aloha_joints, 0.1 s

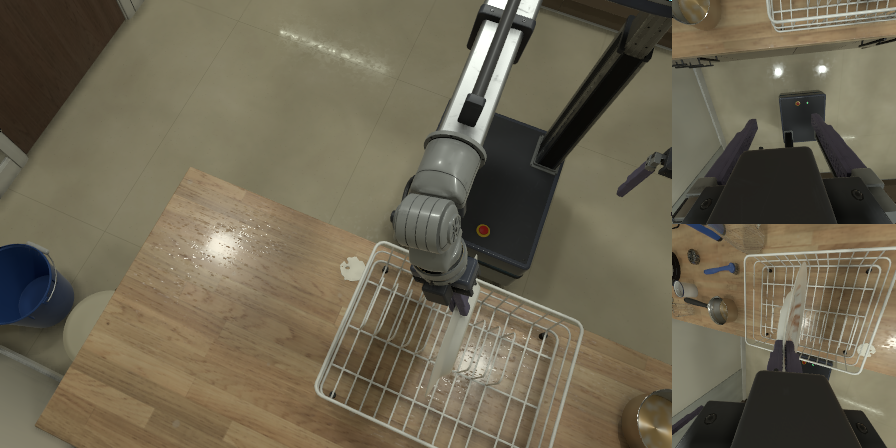R joints -1 163 163 23 -87 1, 789 -65 1244, 5 39 -92, 0 -92 -39, 3. L joints 0 2 33 0 -90 0, 485 170 1225, -1 0 -100, 0 -100 0, 80. Torso joints 974. Camera 1030 -167 2047, -33 -14 -93, -40 92 1
[-0.001, 0.002, 0.033, 0.002, -1.579, 0.000, 1.00, -0.015, 0.163, 0.163, 0.406, -1.519, 0.012, 0.04, 0.974]

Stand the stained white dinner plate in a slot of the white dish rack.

[0.000, 0.002, 0.033, 0.002, -1.579, 0.000, 1.00, -0.028, 0.163, 0.163, 0.396, -1.516, 0.024, 0.00, 0.974]
